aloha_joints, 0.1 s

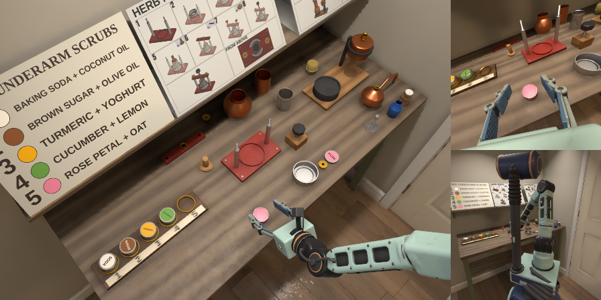R joints -6 22 53 139 -145 36 -38, 368 416 89, 57 58 -58, 72 -70 0, 77. Torso joints 254. Base. Camera -103 410 1174, 51 14 -85, 26 -97 0
[-0.113, 0.390, 0.923, 2.427, -2.538, 0.620, -0.656, 0.56, 0.254, 0.000, 0.000, 0.000]

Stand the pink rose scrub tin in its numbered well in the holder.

[-0.122, 0.413, 0.914, 2.421, -2.544, 0.635, -0.663, 0.56, 0.254, 0.000, 0.000, 0.000]
